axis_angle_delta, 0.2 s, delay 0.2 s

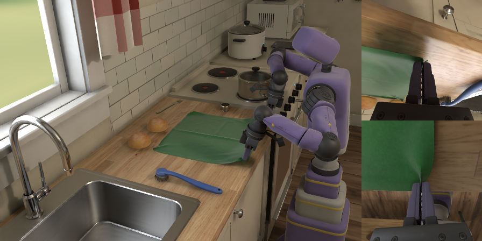R 258 35 47, 18 9 -98, 8 -99 -8, 2. L 252 388 45, 29 5 -95, -20 98 -1, 2. Camera -70 1493 759, 42 -79 -44, -90 -44 -5

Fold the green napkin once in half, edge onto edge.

right position: 0.5 -0.4 8.5; rotation: 0.88 -0.09 0.48 12.8; gripper: 0.0
left position: 0.4 -0.1 8.6; rotation: 0.27 -0.96 0.05 15.8; gripper: 0.1
